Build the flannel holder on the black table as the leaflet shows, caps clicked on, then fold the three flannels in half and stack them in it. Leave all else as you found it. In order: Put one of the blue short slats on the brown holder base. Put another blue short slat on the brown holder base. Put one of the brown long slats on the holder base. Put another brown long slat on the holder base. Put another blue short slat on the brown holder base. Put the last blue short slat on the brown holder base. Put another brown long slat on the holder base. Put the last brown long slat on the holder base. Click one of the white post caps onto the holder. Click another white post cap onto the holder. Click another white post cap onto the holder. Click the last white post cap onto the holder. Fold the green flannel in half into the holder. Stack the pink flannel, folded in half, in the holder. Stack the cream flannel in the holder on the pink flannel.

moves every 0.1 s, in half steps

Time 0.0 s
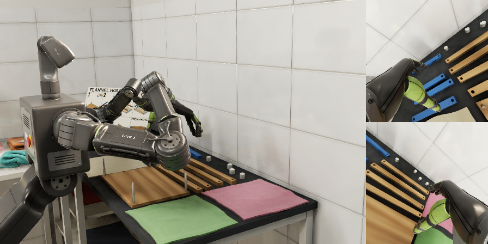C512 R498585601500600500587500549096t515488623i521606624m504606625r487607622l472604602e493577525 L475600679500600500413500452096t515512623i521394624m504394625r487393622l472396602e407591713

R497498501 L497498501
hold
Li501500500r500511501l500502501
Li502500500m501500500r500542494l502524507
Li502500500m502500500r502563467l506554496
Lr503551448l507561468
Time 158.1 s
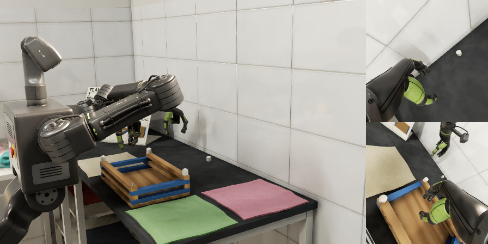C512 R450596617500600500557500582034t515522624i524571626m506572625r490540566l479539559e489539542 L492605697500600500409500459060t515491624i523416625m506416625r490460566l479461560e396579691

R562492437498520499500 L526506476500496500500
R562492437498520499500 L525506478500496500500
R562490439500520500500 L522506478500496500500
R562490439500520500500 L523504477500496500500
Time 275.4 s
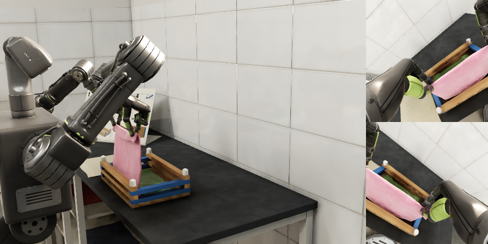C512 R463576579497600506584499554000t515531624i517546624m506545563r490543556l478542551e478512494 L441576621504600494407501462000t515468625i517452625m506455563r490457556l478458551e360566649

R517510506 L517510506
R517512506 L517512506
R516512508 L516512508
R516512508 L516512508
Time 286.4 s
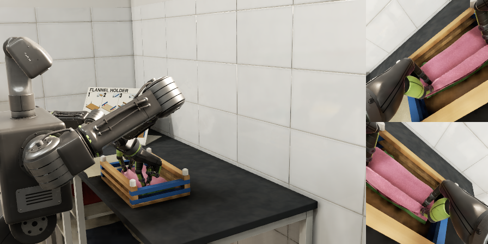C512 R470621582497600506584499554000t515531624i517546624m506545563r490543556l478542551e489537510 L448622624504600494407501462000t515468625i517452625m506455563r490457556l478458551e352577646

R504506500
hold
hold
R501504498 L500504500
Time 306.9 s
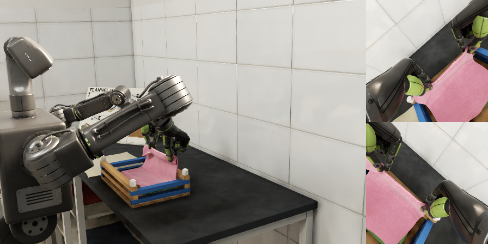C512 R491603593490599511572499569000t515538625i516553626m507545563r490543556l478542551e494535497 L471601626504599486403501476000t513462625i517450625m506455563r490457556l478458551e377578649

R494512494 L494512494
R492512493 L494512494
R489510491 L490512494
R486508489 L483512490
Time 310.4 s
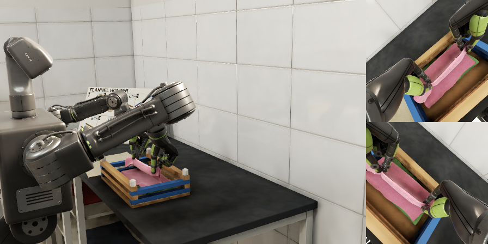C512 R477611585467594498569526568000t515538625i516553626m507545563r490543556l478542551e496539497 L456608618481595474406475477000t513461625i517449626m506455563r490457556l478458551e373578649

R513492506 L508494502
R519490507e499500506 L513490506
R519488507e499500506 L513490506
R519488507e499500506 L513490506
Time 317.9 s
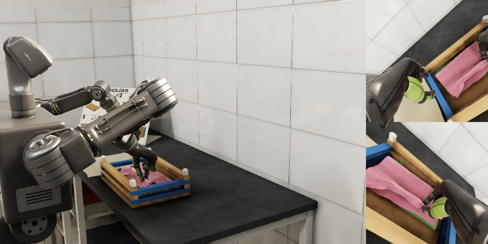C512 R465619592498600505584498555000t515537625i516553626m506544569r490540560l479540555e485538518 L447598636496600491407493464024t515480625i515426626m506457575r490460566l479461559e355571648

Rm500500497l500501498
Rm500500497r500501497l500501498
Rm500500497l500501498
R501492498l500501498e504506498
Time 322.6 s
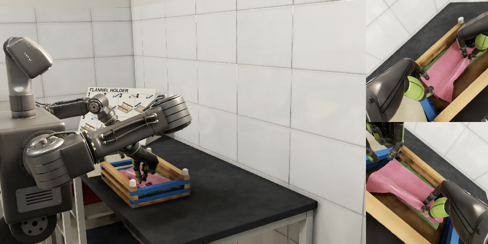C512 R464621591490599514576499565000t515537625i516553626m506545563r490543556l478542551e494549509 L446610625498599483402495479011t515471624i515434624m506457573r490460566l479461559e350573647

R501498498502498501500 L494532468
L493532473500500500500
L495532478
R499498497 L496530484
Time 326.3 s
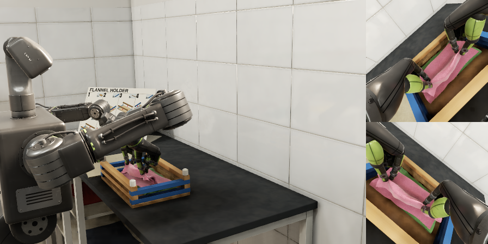C512 R466613592490598514576499566000t515537625i516553626m506545563r490543556l478542551e494545507 L449613620498598482402495480000t515458626i516442627m507456564r491459557l479459552e353575647

R513476506 L516476508r499499499l500499499
R514476504 L517476506m500499499
R512474503 L517474506r500499499
R512474503 L516476505
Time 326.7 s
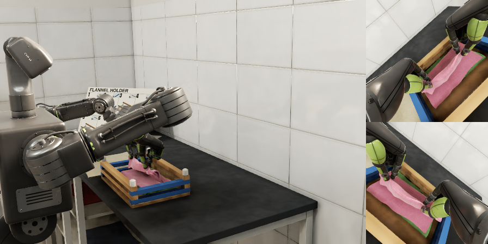C512 R469608594490598514576499566000t515537625i516553626m506545563r490543556l478542551e494543506 L453608622498598482402495480000t515458626i516442627m507455563r490458556l478458551e358575648

R506484501 L510484503r500499499
R501494498
hold
hold
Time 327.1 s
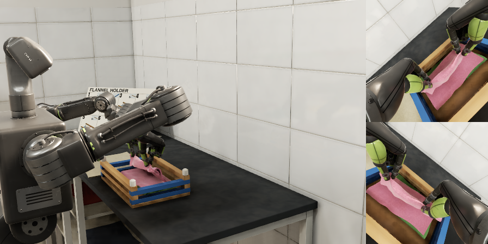C512 R470607594490598514576499566000t515537625i516553626m506545563r490543556l478542551e494542505 L454607623499598482402495480000t515458626i516442627m507455563r490457556l478458551e359575648

hold
hold
hold
R501488498 L501488498
R503478499 L503476499501498498500
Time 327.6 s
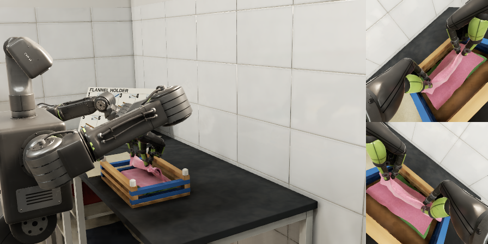C512 R470606594490598514576499566000t515537625i516553626m506545563r490543556l478542551e494542505 L454607623498598482402495480000t515458626i516442627m507455563r490457556l478458551e360575648

R504472500498500499500 L503470499501496498500
R505470499 L503470499503496499500
R505466499 L504468500503496499500
R505466499 L504466500
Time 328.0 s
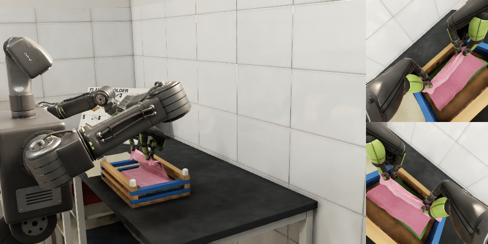C512 R471600594490599513576499566000t515537625i516553626m506545563r490543556l478542551e493539504 L455600624500599483403496477000t515458626i516442627m507455563r490457556l478458551e362574649

R504464498498500499500 L503464499501498498500
R504462498 L501464498502496497500
R500462496 L501462498
R500460496 L499458497503498499500
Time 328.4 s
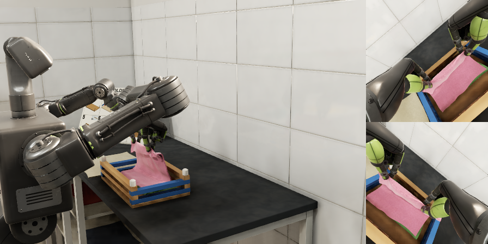C512 R472592594490599512576499566000t515537625i516553626m506545563r490543556l478542551e492535503 L456593624502599484403498475000t515458626i516442627m507455563r490457556l478458551e364573649

R500456496497500501500 L499456497503496499500
R500454493 L499454495
R498452492 L497450493501496498500e513480501
R499450490 L496448491
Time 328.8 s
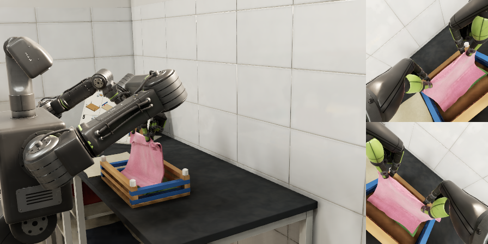C512 R472583594490599511576500566000t515537625i516553626m506545563r490543556l478542551e491531501 L455583624503599485404499472000t515458626i516442627m507455563r490457556l478458551e367570649

R497448489 L497448489503498499500
R498450487498500499500 L497452489503498499500
R498454487 L498452487
R499456486 L499454486
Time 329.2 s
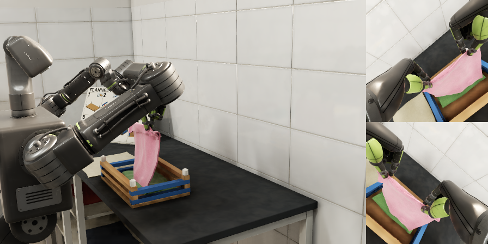C512 R472573592491599510576500566000t515537625i516553626m506545563r490543556l478542551e489526499 L455573622504599487404500471000t515458626i516442627m507455563r490457556l478458551e372566650

R503456479 L503456479
R509456470 L509456470
R517458461 L515458460
R519460453e500488453 L519460453
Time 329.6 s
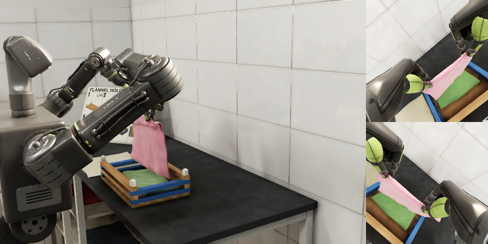C512 R474564586491599510576500565000t515537625i516553626m506545563r490543556l478542551e489524493 L457564616504599487404500471000t515458626i516442627m507455563r490457556l478458551e380561649

R521466450 L521466450e547470488
R521474450 L521474450
R521482450 L521482450
R522492452 L523492451
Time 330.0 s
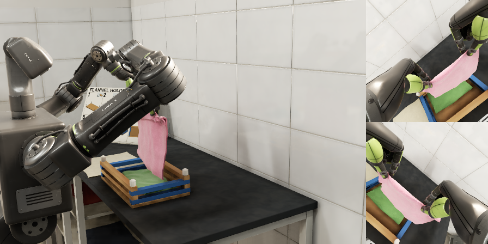C512 R479558576491599511576500566000t515537625i516553626m506545563r490543556l478542551e490523482 L462559606504599487404500471000t515458626i516442627m507455563r490457556l478458551e391556646

R522496452 L524496452
R523498451 L524496452
R524496449 L524496449
R524496449 L522496448
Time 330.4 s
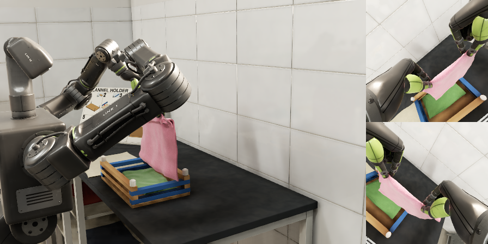C512 R485558566491599511576500566000t515537625i516553626m506545563r490543556l478542551e493526472 L468558596504599487404500471000t515458626i516442627m507455563r490457556l478458551e400553643

R525496447 L522496448
R525496447 L524496449
R524498449e499514448 L524496449
R523498451e498514450 L524498452
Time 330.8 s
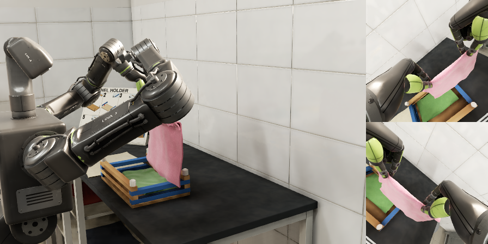C512 R491557555490599511576500565000t515537625i516553626m506545563r490543556l478542551e493530460 L473558585504599487404500471000t515458626i516442627m507455563r490457556l478458551e410550637

R523496451e497516454 L522500452
R524496452e496518456 L522498452
R523498453 L522498455
R521498457 L521498457
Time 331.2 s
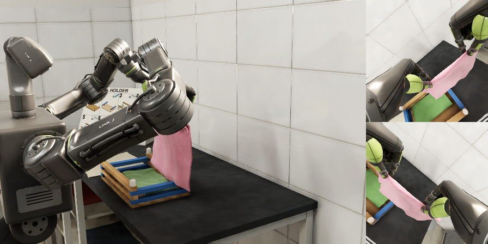C512 R496557544491599511576500566000t515537625i516553626m506545563r490543556l478542551e493533450 L479558575504599487404500471000t515458626i516442627m507455563r490457556l478458551e418547631

R519500458 L519500458
R519502458 L519502458
R520504456 L519506458
R520506456 L517508456
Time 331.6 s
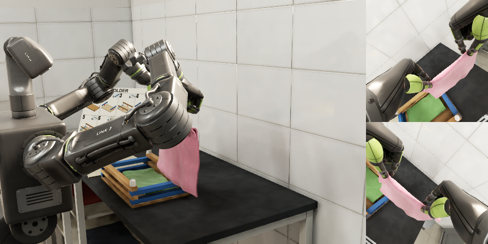C512 R501558535490599511575500566000t515537625i516553626m506545563r490543556l478542551e491538442 L484559565503599487404499471000t515458626i516442627m507455563r490457556l478458551e425545625

R518510462 L517510461
R515514467 L513512466
R510516476 L508514475
R506514483 L506516483
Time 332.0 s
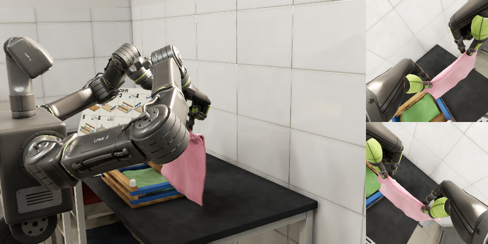C512 R505561527490599511576500566000t515537625i516553626m506545563r490543556l478542551e490543435 L488562557504599487404500471000t515458626i516442627m507455563r490457556l478458551e430545619

R503518488 L502518489
R501522491 L500520493
R499524495 L500524493e502506501
R498526496 L499526495
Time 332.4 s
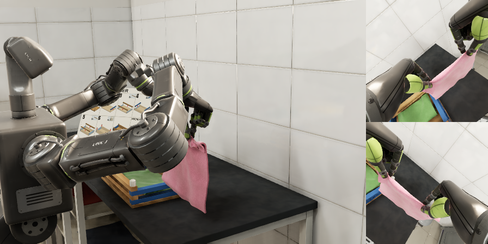C512 R506566525490599510575500566000t515537625i516553626m506545563r490543556l478542551e489546432 L489567555504599487404500471000t515458626i516442627m507455563r490457556l478458551e431547619

R497526498 L497526498
R497524498 L496526500
R497514498 L497514501
hold
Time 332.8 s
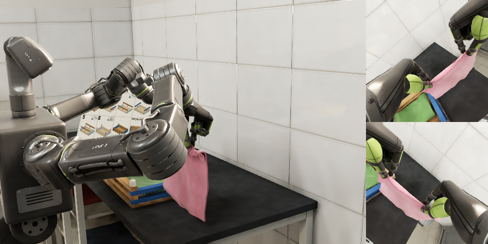C512 R506572524490599510576500565000t515537625i516553626m506545563r490543556l478542551e489549431 L489572555504599487404500471000t515458626i516442627m507455563r490457556l478458551e431550620

L497498501
hold
hold
hold
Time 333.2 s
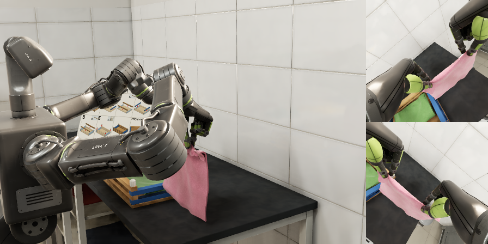C512 R506572524490599510576500565000t515537625i516553626m506545563r490543556l478542551e489549431 L489572555504599487404500471000t515458626i516442627m507455563r490457556l478458551e431550620

R496498502 L495498504
R495498504
L495498504
hold
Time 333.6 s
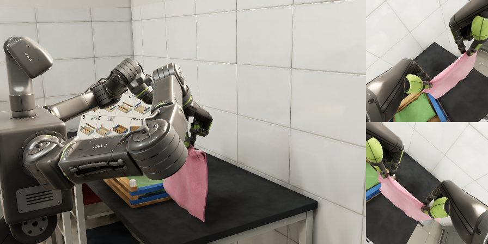C512 R506572525491599510576500566000t515537625i516553626m506545563r490543556l478542551e489549431 L489572555504599487404500471000t515458626i516442627m507455563r490457556l478458551e431550620

hold
hold
hold
hold
hold
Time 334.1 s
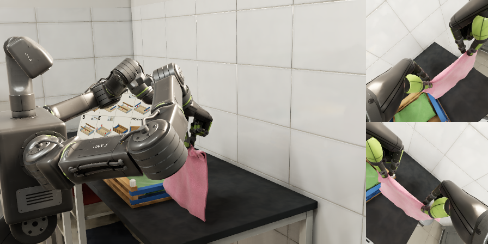C512 R506572525490599510576500566000t515537625i516553626m506545563r490543556l478542551e489549431 L489572555504599487404500471000t515458626i516442627m507455563r490457556l478458551e431550620

hold
hold
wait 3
R499506497 L500506496
R502514492e491502488 L502514492
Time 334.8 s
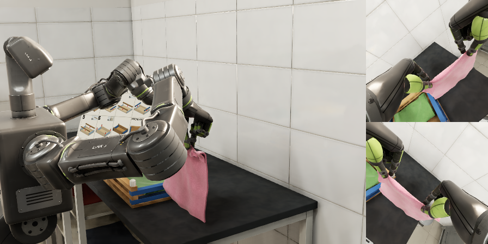C512 R506573524490599510576500566000t515537625i516553626m506545563r490543556l478542551e489549431 L489573555504599487404500471000t515458626i516442627m507455563r490457556l478458551e431550620

R504518489e490508485 L503518490
R503516490 L503518490
R507520497 L507522497
R510524503 L507526504
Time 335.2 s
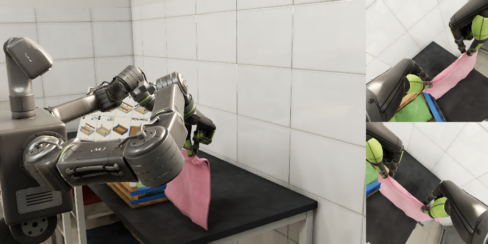C512 R508578523490599510576500566000t515537625i516553626m506545563r490543556l478542551e487551428 L491578553504599487404500471000t515458626i516442627m507455563r490457556l478458551e433553619

R509528508 L509528508
R509528508 L511526509
R514522511 L514520511
R522514513 L521516515
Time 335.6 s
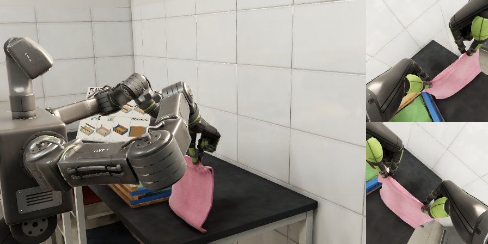C512 R512584525490599510576501566000t515537625i516553626m506545563r490543556l478542551e489553429 L494584555504599487404500471000t515458626i516442627m507455563r490457556l478458551e433557620

R526512515 L525514517
R526514515 L526514515
R526514515 L526514515
R526512515 L526514515
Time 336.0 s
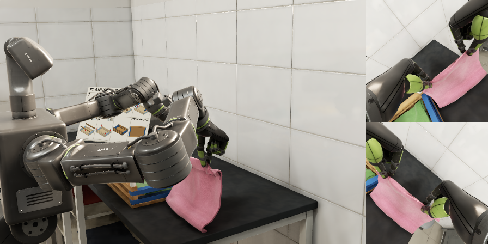C512 R518587528490599510575501566000t515537625i516553626m506545563r490543556l478542551e491554432 L500587559503599487404499471000t515458626i516442627m507455563r490457556l478458551e433559620

R529518518 L531516519
R534522521 L534522521
R538524523e514500523 L536526522e500510500
R538524523 L538526523
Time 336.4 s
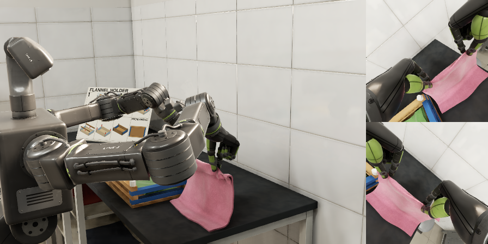C512 R526592533490599510575501566000t515537625i516553626m506545563r490543556l478542551e494554437 L508593563503599487404499471000t515458626i516442627m507455563r490457556l478458551e434562620

R538524523 L537522524
R538524523 L538524523
R539522521 L536524522
R539524521 L536526522
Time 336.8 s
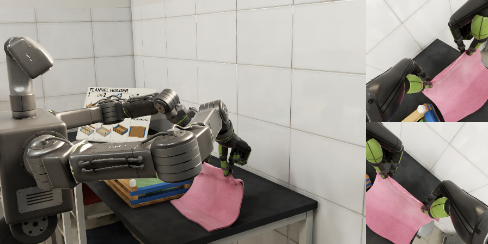C512 R535598538490599510575501566000t515537625i516553626m506545563r490543556l478542551e497556443 L517599568503599487404499471000t515458626i516442627m507455563r490457556l478458551e435565618

R537526520 L538526523
R536526522 L537528524
R538528523 L537528524
R538526523 L537526524
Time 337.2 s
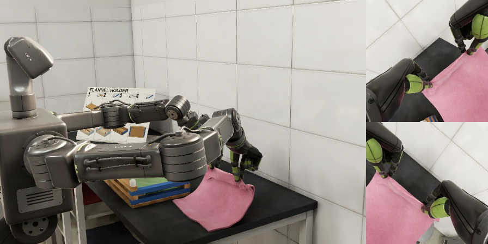C512 R543605543490599510575501566000t515537625i516553626m506545563r490543556l478542551e500558450 L526605573503599487404499471000t515458626i516442627m507455563r490457556l478458551e437569616

R538528523 L538526523
R538526523 L538528523
R536528522 L538528523
R536526522 L536528522
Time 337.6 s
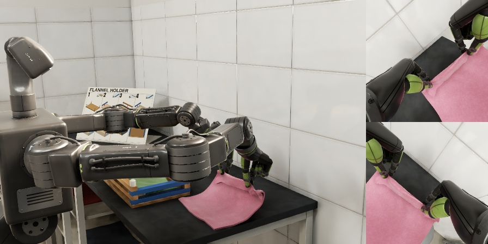C512 R552611547490599510575501566000t515537625i516553626m506545563r490543556l478542551e503562457 L535612578503599487404499471000t515458626i516442627m507455563r490457556l478458551e439572611

R531526519e510510538 L533524520
R526524515 L527524517
R524524514 L524524514
R523526516 L523524516
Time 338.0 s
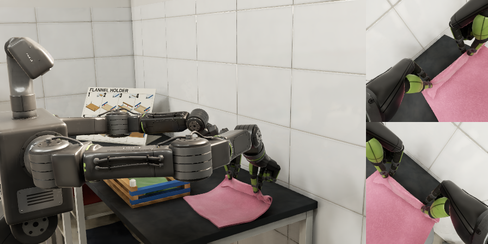C512 R558617551490599510575501566000t515537625i516553626m506545563r490543556l478542551e504564465 L541618582503599487404499471000t515458626i516442627m507455563r490457556l478458551e442575606

R523526516 L523524516e513504471
R521524515 L521524515e510498471
R516522512 L513520513e509500477
R512520507 L509518508e505500480
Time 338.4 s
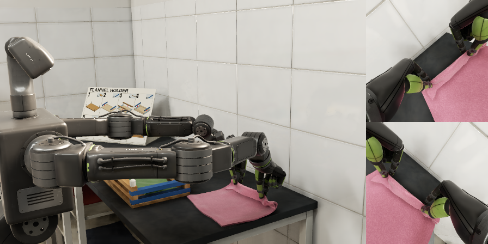C512 R563623554490599510575501566000t515537625i516553626m506545563r490543556l478542551e505568471 L546623585503599486404499471000t515458626i516442627m507455563r490457556l478458551e445575601

R508518507 L508520507
R505518503 L507518504
R502510504
R499502502 L497502501
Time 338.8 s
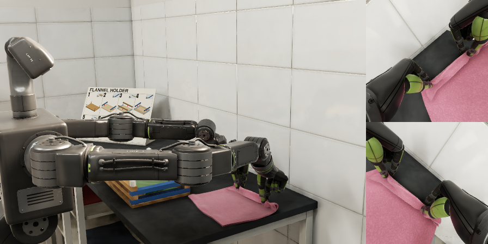C512 R565627555490599510575500566000t515537625i516553626m506545563r490543556l478542551e505570474 L547627585504599487404500471000t515458626i516442627m507455563r490457556l478458551e446576597

hold
hold
hold
R497494501t501512496i502488496 L497494501
R497490501t501505497i501496498m500500502r500499502l500499501 L496490500t501494498i502507497m500500502r500501502l500501501
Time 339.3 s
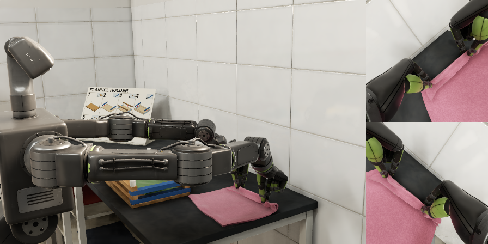C512 R565626555490599510576500566000t515537625i516553626m506545563r490543556l478542551e505570474 L547627585504599487404500471000t515458626i516442627m507455563r490457556l478458551e446576597

R496480500t500492499i499511500m500499507r500498506l501498505 L494480499t500510500i500494499m500501507r500502506l501501503
R493470496t500485499i498522500m500499507l501497506 L490472501500498500500t501520499i500485499m500501506l501503506
R490464485497506498500t500484500i498525500m500500506l501498506 L481466505504492500500t500522498i499483499m500501508l501502507
R487462476493512496500i499514499m500500502r500500502l500499504 L469464509508486502500r500500502
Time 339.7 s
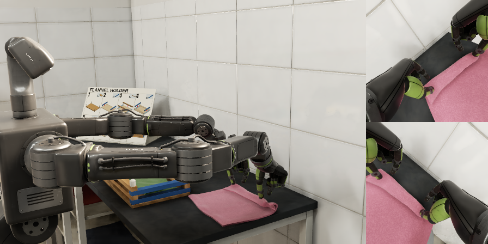C512 R564621553491599510577501564019t515524625i515571626m506544570r490541562l479539557e505567471 L546622586504599488405500469016t515474625i516430626m507456570r490459562l479461557e445574600

R486462468491516495500t500496500i500503499m500500502r500500502l500500502 L463462511507484504500i499496499r500500502l500500503
R487464471493516496500m500500502r500500502l500500502 L465464512507486504500t500502500m500500502r500500502
R492476481495510497500m500500502r500500502 L479478508505492503500i500501500r500500502
Rm500500502r500500502 Lr500500502
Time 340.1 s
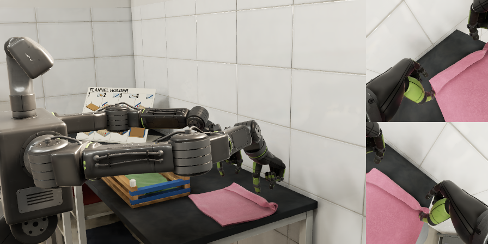C512 R562615547495600506583501556024t515519625i515574625m506544573r490541564l478539560e504562466 L540615588502600493409500459025t515481624i515426625m507457574r490459564l479461559e443570606

L497498501
hold
Lr500500501
hold
hold
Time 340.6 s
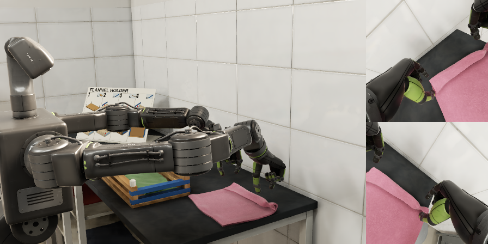C512 R562615547495600505583501556024t515519625i515574625m506543574r490541565l478539560e504562466 L540615588502600493409499459025t515481624i515426625m507457575r490459566l479461560e443569606

hold
L498498499
hold
hold
hold
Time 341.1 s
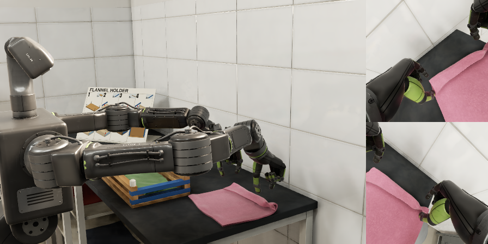C512 R562615547495600505583501556024t515519625i515574625m506543574r490541565l478539560e504562466 L540615587502600493409499460025t515481624i515426625m507457575r490459566l479461560e443569606

R498502508500502496500t500488500i500512500 L486504489
R498508515502504489500t500480500i500520500 L474512477499502497500
R497512517503504488500 L470516472
R496510514503504488500 L470516472499502497500e490504517
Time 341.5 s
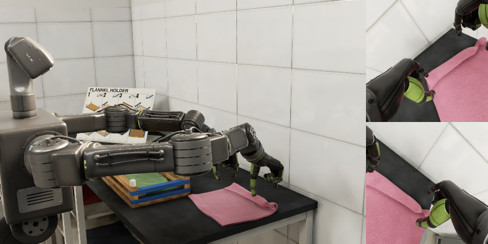C512 R563617550502600507584494554052t515501625i515593625m506544574r490541565l478539560e504562466 L535618583503600493408500460025t515481624i515426625m507457575r490459566l479461560e441571609

R497510512503506488500 L471516471499504497500
R499510513503506488500 L473516472498504499500
R498512515503504488500 L473516472498502499500
R497512517503504488500 L473516472498502499500
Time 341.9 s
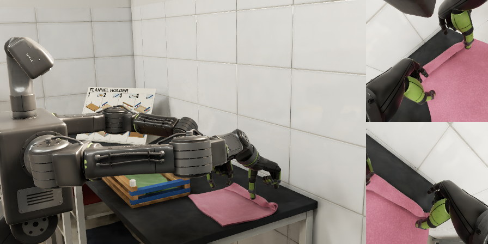C512 R563620553511599509585486550054t515499624i515594625m506544574r490541565l478539560e504564467 L530622576505600493407502462025t515481624i515426625m507457575r490459566l479461560e439573612

R498510515503506488500 L472516474499504497500
R499510513502504489500 L472516474
R498516511501502494500 L478518482498502499500
R500522504e501508510 L487522490
